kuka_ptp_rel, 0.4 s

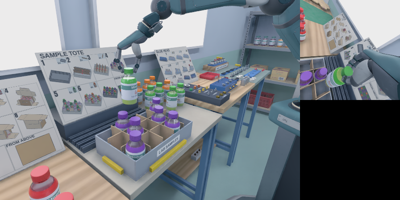R joints 31 34 67 42 0, 658 -341 264, -1 0 -100, 86 -51 0, 28, tips 15 25 124, 22 68 125, 4 67 125. Torso joints 610. Base. Camera 888 293 412, -42 -83 -37, -90 44 3

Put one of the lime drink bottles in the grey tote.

PTP_REL {A1 -5.03, A2 8.60, A3 -14.14, A4 5.46, A5 0.09}
GRIP(13.0)
